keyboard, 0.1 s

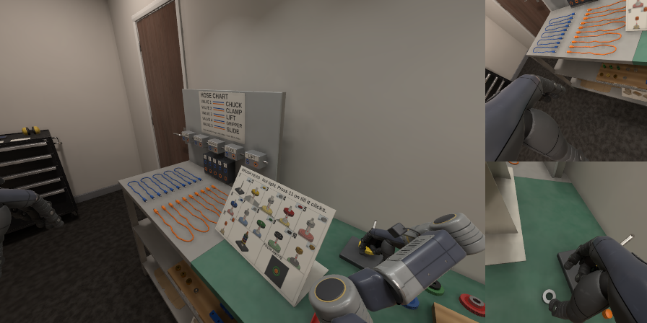R 380 490 441, -26 97 -2, -5 0 100, 32, tips 15 14 124, 15 79 125, 6 43 74, -10 40 66, -22 39 60. L -376 263 269, 0 100 0, 9 0 -100, 96, tips 15 12 123, 21 -106 124, 4 -106 125, -13 -107 122, -28 -104 102. Base. Camera 595, 0 37 93, 100 0 0

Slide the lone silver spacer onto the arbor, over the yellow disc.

R> f12
